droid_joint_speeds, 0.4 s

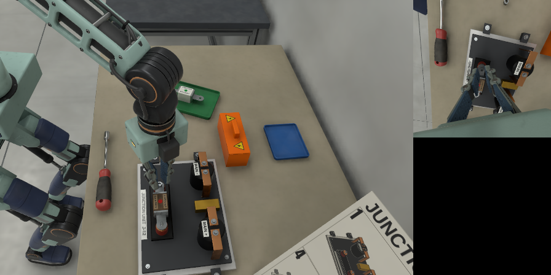R joints 37 32 13 87 -8 62 -148, 507 -257 85, 0 0 -100, 82 58 0, 16. Torso joints 296. Camera 555 -620 674, 7 63 -77, 100 0 9

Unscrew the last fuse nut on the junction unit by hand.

[-0.24, -0.03, -0.34, 0.02, 0.21, -0.02, 1.50, 0.88, 0.000]
